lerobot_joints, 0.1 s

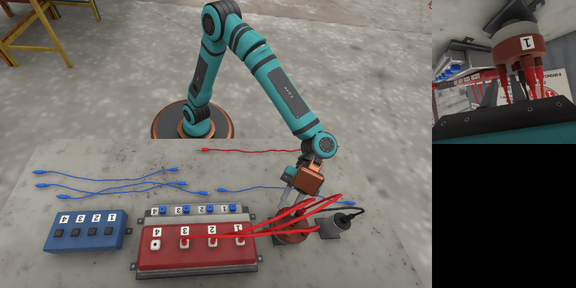R joints -12 10 103 -74 63 105, 826 -30 124, 48 -77 -41, 85 53 0, 26. Base. Camera 892 -355 720, -50 32 -81, 44 89 8
{"j1.pos": -12.3, "j2.pos": 10.1, "j3.pos": 103.5, "j4.pos": -73.6, "j5.pos": 63.4, "j6.pos": 105.5, "grip.pos": 24, "forward.pos": 0.0, "left.pos": 0.0, "turn_left.pos": 0.0}

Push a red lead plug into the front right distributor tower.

{"j1.pos": -12.3, "j2.pos": 10.1, "j3.pos": 103.5, "j4.pos": -73.5, "j5.pos": 63.5, "j6.pos": 105.4, "grip.pos": 21, "forward.pos": 0.2, "left.pos": 0.0, "turn_left.pos": 0.0}
